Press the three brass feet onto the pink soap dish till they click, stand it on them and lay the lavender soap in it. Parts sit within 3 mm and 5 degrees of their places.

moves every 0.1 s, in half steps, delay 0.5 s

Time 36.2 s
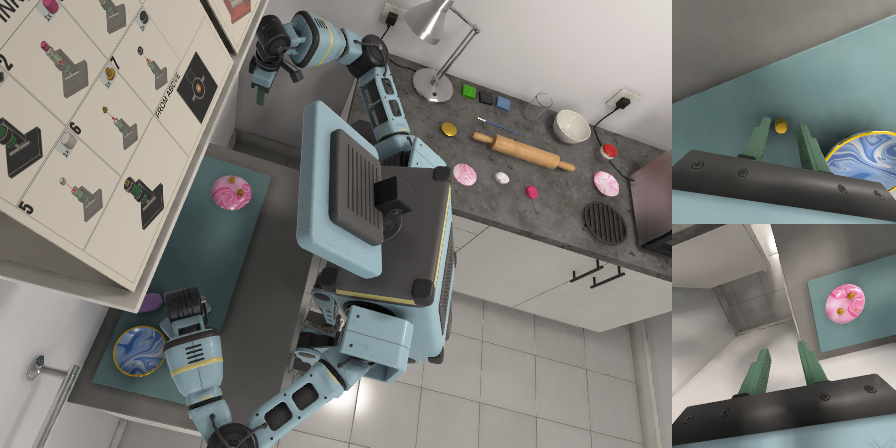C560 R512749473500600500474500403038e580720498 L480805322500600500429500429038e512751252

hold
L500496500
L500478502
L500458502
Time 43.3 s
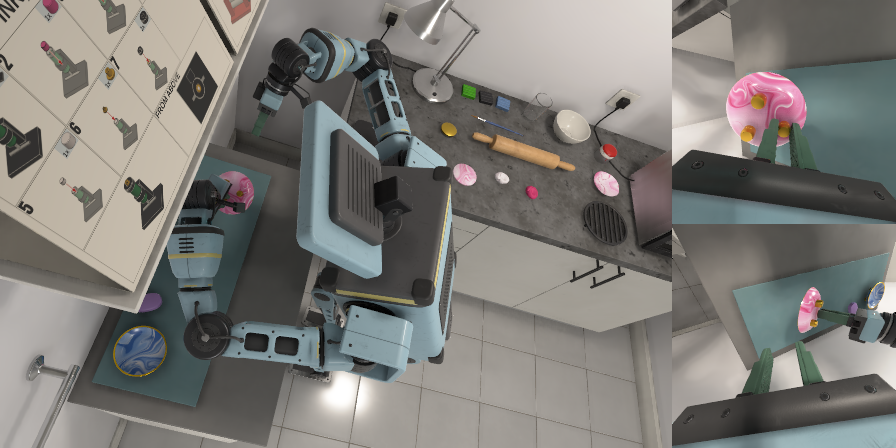C560 R509749439470586458489454412032e586728503 L493778402528582549467557425017e495758301

R492492426471494523500 L497482460525482477500
R494494426471494523500 L497480460525482477500
R494494424471496523500 L497478460526482479500
R490496422474496521500e468512489 L499478460526484479500
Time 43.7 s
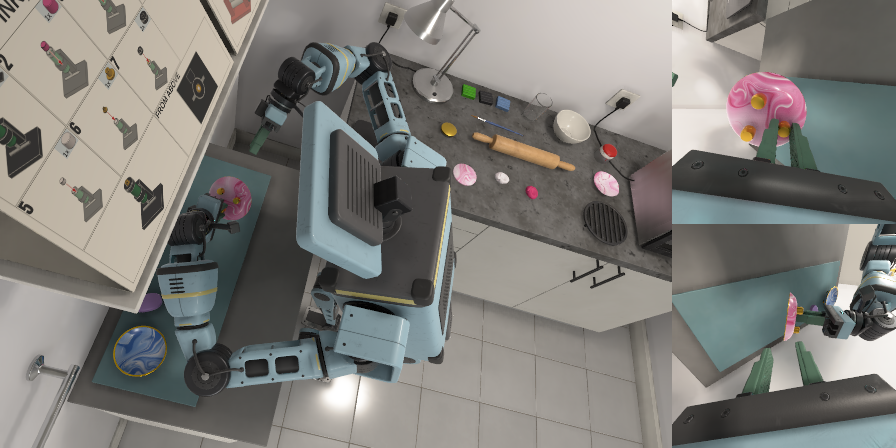C560 R508747424460571442500437422032e587730503 L493774394532568566485573433017e498765289

R486502422476496517500e456504481 L499482462524484479500
R485504438484496510500 L497486470518488486500
R487508458492498506500 L498490480512492490500
R492506482
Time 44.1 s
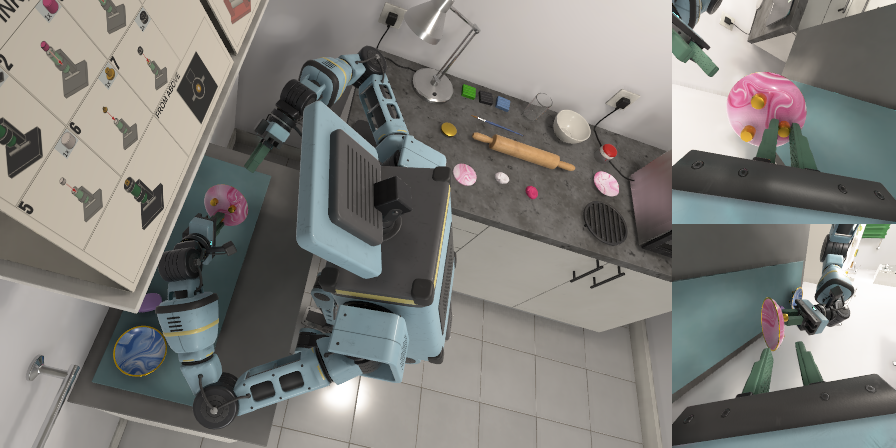C560 R506745405452547426516422440032e582736502 L493769384530545584509586450017e506774271

R498502496 L500498498
L500498500502500500500
R500500500
hold
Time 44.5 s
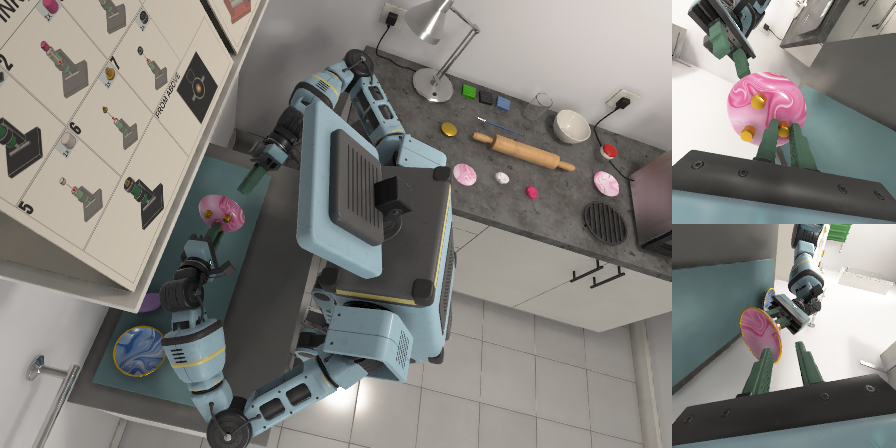C560 R503745390450530419526416452032e573737498 L492765376526528592525590465017e513779262

R498500498
R490506492
R482514484
R477516477498500500500 L500500500
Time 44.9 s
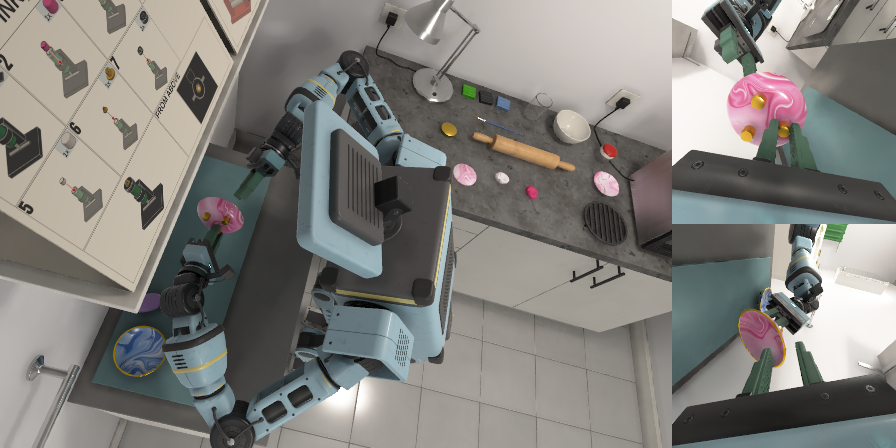C560 R503746389449529419527416453032e572737498 L492765375525526593527591468017e514779262

R479514474
R483510476
R486506480
R492504488
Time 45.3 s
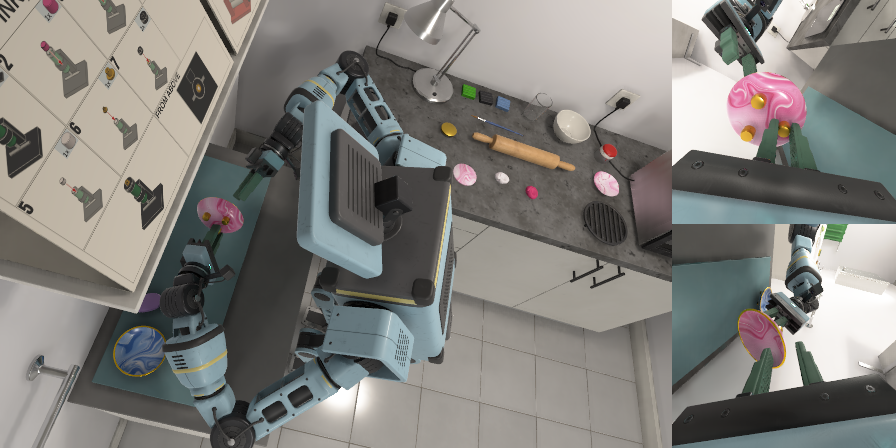C560 R502746388449529419527416453032e571737497 L492765376525526593527591468017e514779262

R498502496
hold
R500500500500500500468
R500500500
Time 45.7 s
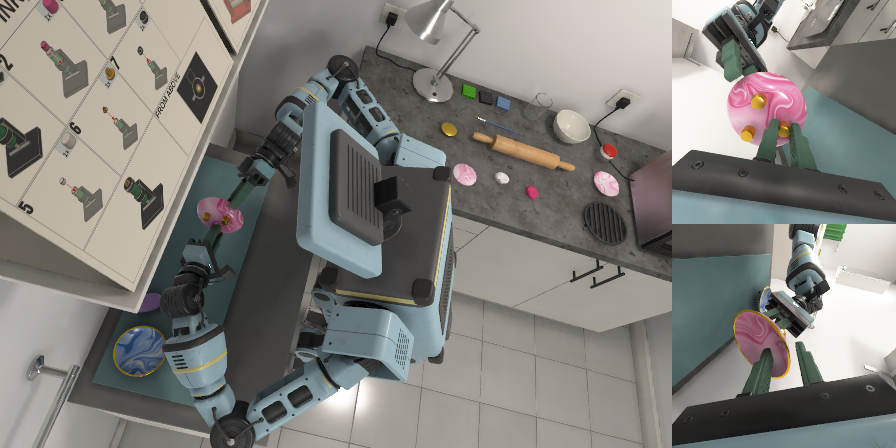C560 R497750382449528419527415454032e563740493 L492765376525526593527591468017e514779262

hold
hold
hold
hold
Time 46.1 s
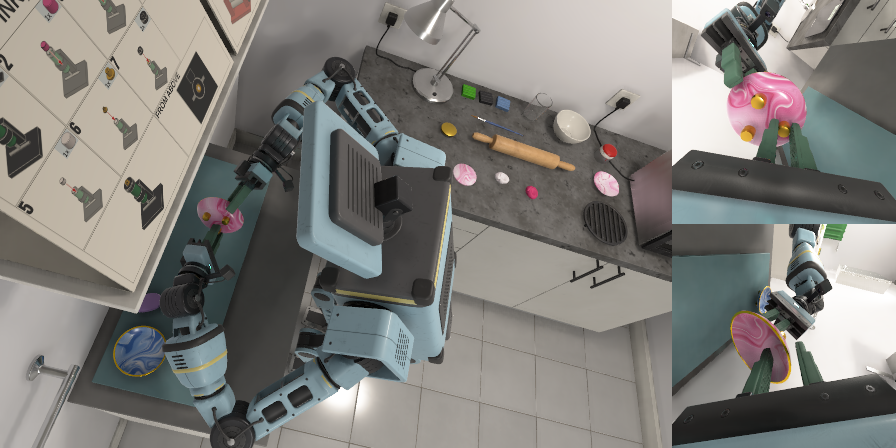C560 R496750381449528419527415454032e562740493 L492765376525526593527591468017e514779262

hold
hold
L502498504502500500521
hold
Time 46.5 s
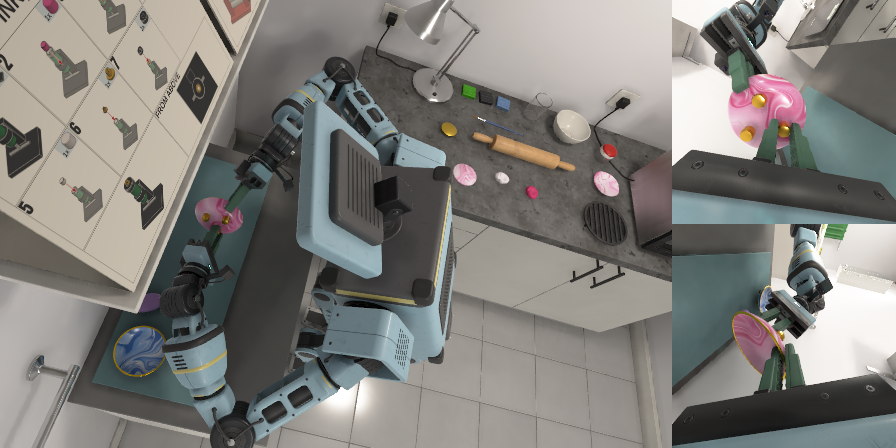C560 R496750381449529419527416453006e563740493 L492765375525527593527590467017e514779261

hold
hold
L498498490
L493494470
R500502500502498502500e500486498 L485490446498500500500
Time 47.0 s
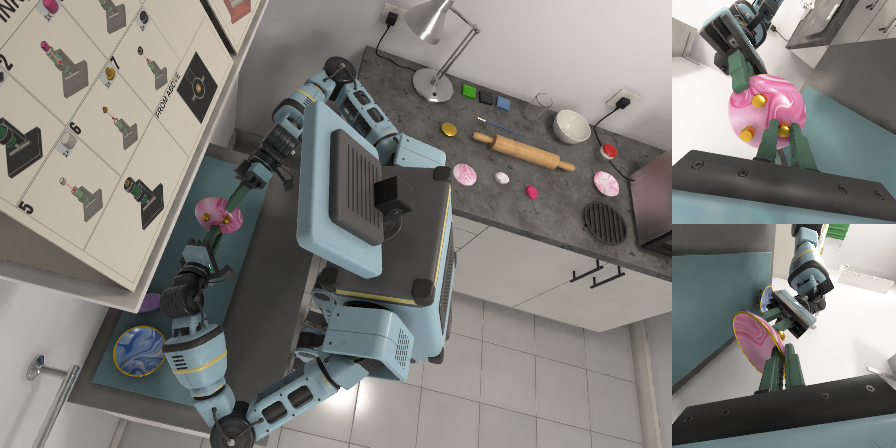C560 R496750381449529419526416453005e562740493 L492765375525526593527590467026e514779262

R498506498510494506500e500478500 L474488429494500502500
R496512498518492508500 L468494431486498502530
R494520496526488511500 L467508449476496503500
R494526496530486513500 L467522467468496505500
